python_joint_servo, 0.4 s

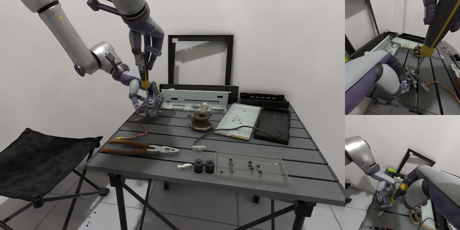R joints -21 69 97 25 -25 -28, 571 29 179, 7 16 -98, 95 31 11, 13, tips 14 36 136, 24 69 138, 5 62 137, -11 28 71. L joints 17 95 62 -112 -35 83, 602 62 23, -30 -55 -78, -88 48 0, 31, tips 17 -29 136, 24 -73 137, 5 -79 137, -11 -28 70. Camera 145 -487 320, 66 63 -40, 69 -72 -1
right.servo_j([-0.365, 1.197, 1.696, 0.433, -0.439, -0.491])
right.gripper.move(0.013)
right.move_thumb(0.014, 0.036, 0.136)
right.move_index(0.024, 0.069, 0.138)
right.move_middle(0.005, 0.062, 0.137)
right.move_ring(-0.011, 0.028, 0.071)
left.servo_j([0.297, 1.652, 1.074, -1.950, -0.606, 1.451])
left.gripper.move(0.031)
left.move_thumb(0.017, -0.029, 0.136)
left.move_index(0.024, -0.073, 0.137)
left.move_middle(0.005, -0.079, 0.137)
left.move_ring(-0.011, -0.028, 0.070)

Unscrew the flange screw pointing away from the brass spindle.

right.servo_j([-0.259, 1.181, 1.761, -0.431, -0.342, -0.166])
right.gripper.move(0.000)
right.move_thumb(0.017, 0.055, 0.130)
right.move_index(0.023, 0.050, 0.131)
right.move_middle(0.005, 0.060, 0.136)
right.move_ring(-0.011, 0.027, 0.071)
left.servo_j([0.298, 1.663, 1.065, -1.950, -0.605, 1.446])
left.gripper.move(0.015)
left.move_thumb(0.012, -0.047, 0.131)
left.move_index(0.025, -0.070, 0.136)
left.move_middle(0.004, -0.063, 0.131)
left.move_ring(-0.011, -0.028, 0.071)
